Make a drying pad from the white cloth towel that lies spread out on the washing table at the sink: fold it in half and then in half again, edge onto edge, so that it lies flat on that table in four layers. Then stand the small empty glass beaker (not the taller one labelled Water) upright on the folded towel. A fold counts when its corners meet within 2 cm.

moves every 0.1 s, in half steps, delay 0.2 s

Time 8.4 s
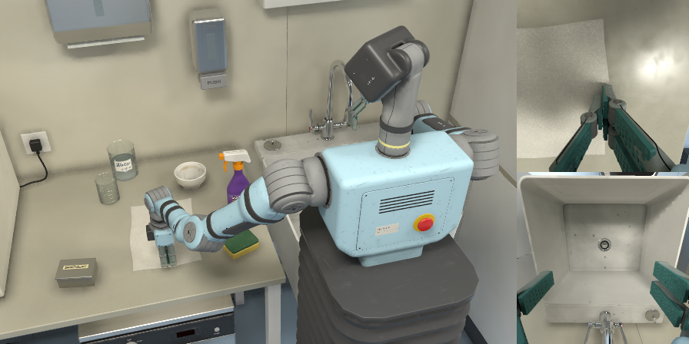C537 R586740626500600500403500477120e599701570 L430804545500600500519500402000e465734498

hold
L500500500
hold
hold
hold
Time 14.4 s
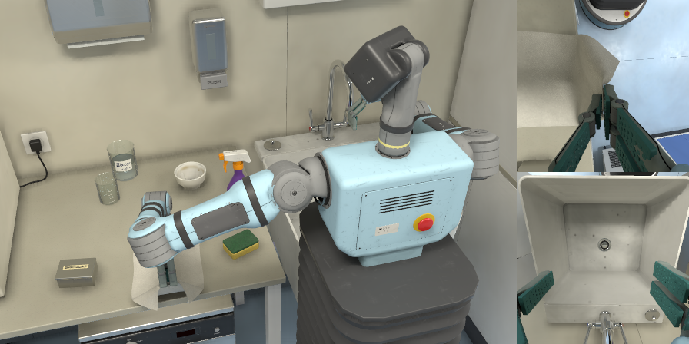C537 R586740626500600500403500477120e599701570 L437781506502599484519484403002e444704460

L489466561516498504500
L486472572517500502500
L484480581517500502500
L482496582511500503500
L482508585507500504500
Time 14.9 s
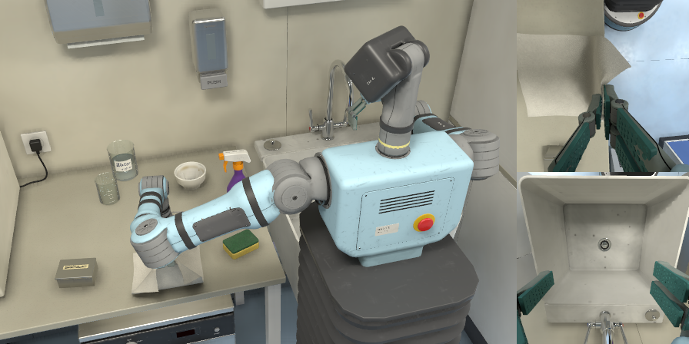C537 R586740626500600500403500477120e599701570 L434773521502600496519495402002e446713466

L484520587
L485530585
L489540578
L490548568
L490552557
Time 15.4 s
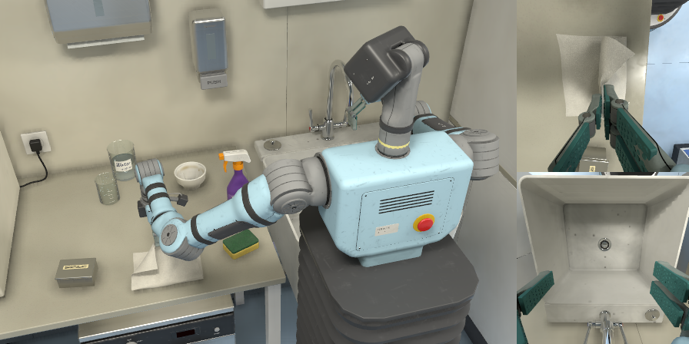C537 R586740626500600500403500477120e599701570 L429778543503600499519499402002e458728494

L491554547
L494550533
L495548523
L497542511
L499538507
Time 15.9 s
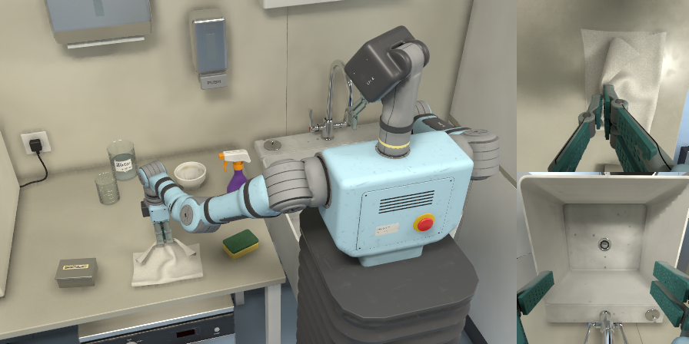C537 R586740626500600500403500477120e599701570 L427792555502600499519499402002e464726510

L499528504
L500520503
hold
hold
hold
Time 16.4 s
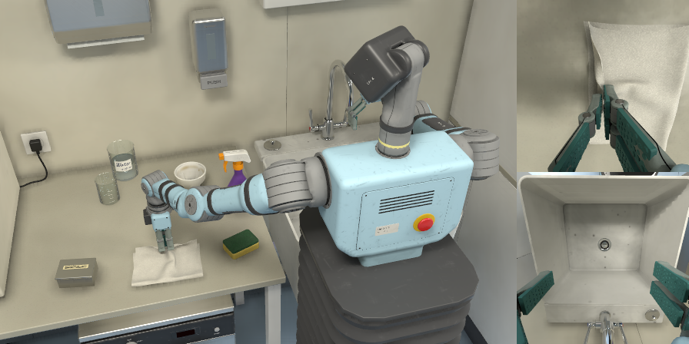C537 R586740626500600500403500477120e599701570 L427800557501600500519500402002e465724515

hold
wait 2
L500500500500500500514
L499500501501500501517
L499498504
L499496507503500503520
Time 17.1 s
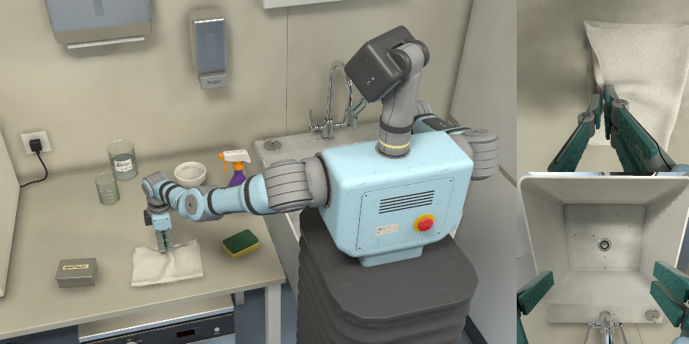C537 R586740626500600500403500477120e599701570 L427800557500600500519500402012e466724514

L500488508
L500480508500500500500
L499464510497500497500
L500454508497504497500
L506458506497512497500
